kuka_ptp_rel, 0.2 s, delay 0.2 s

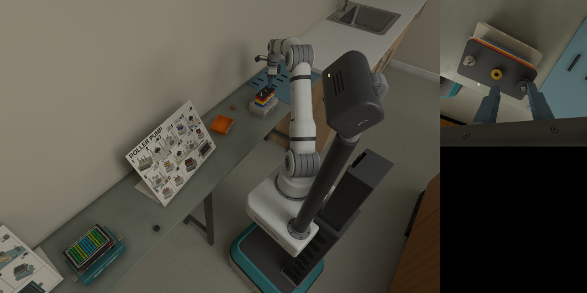R joints 39 40 77 0 62 101, 550 -404 1046, 0 0 -100, 63 -77 1, 38. Torso joints 556. Base. Camera -185 663 1947, 48 -44 -75, -68 -73 0

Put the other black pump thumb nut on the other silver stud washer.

PTP_REL {A1 -4.32, A2 -5.26, A3 9.51, A4 -0.20, A5 -4.50, A6 -4.57}
